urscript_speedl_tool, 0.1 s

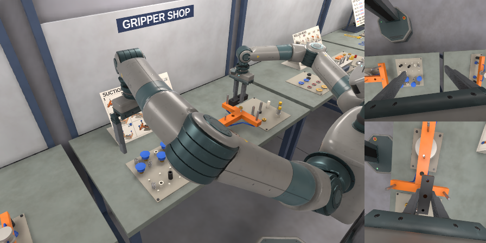R 305 715 1181, 0 100 0, -63 0 78, 36. L -140 512 605, 0 100 0, -73 0 -69, 128. Base. Camera 887, -1 59 81, 100 2 0

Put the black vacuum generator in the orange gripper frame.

speedl(in_tool([0.230, -0.024, -0.024, 0.00, 0.00, 0.00]), a=5) # right
rq_move(254) # right
speedl(in_tool([-0.002, 0.004, 0.003, 0.00, 0.00, 0.00]), a=5) # left
rq_move(0) # left
set_base([0.000, 0.000, 0.00])
